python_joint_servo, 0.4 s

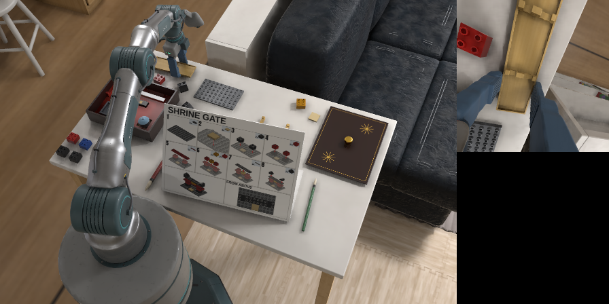R joints 4 70 46 -1 58 105, 798 -58 21, 11 -4 -99, 94 -31 12, 54. Torso joints 113. Base. Camera -528 -422 1376, 56 10 -82, 7 -100 -7
arm.servo_j([0.078, 1.225, 0.798, -0.025, 1.013, 1.827])
arm.gripper.move(0.054)
torso.move(0.113)
base.move(0.000, 0.000, 0.000)

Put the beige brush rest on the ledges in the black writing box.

arm.servo_j([0.071, 1.065, 0.962, -0.025, 1.013, 1.843])
arm.gripper.move(0.045)
